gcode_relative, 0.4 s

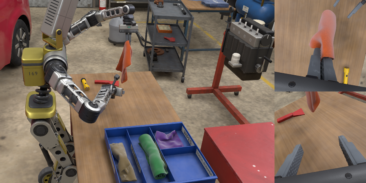R 401 -53 180, 41 77 -48, 88 -47 0, 70. L 490 105 416, 0 -26 -97, -100 8 -2, 3. Base. Camera 67 -1705 1130, 24 84 -49, 97 -23 7

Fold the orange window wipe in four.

T1 G91 G1 X-8.3 Y10.2 Z-5.7 A0.5 B-0.1 C-3.9 S74.8
T2 G91 G1 X4.8 Y9.9 Z-1.5 A9.1 B-0.7 C-7.9 S0.0
